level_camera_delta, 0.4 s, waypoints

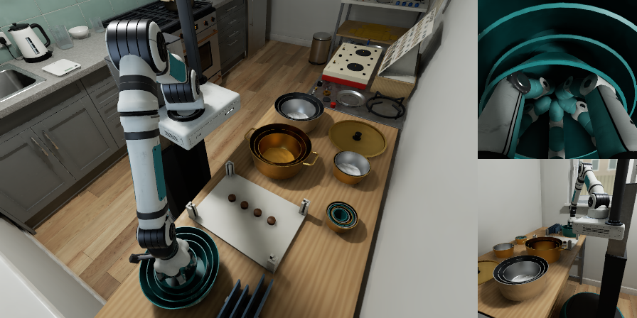R -209 773 252, 0 100 0, 73 0 68, 6, tips 0 -18 145, 10 -5 140, 5 5 139, -6 5 139, -15 -3 142. Base. Camera 835, -2 74 67, 100 3 0

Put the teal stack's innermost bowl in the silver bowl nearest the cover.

R502457501500499500529t500478504i512505502m498511501r501514503l490499502 B500500500
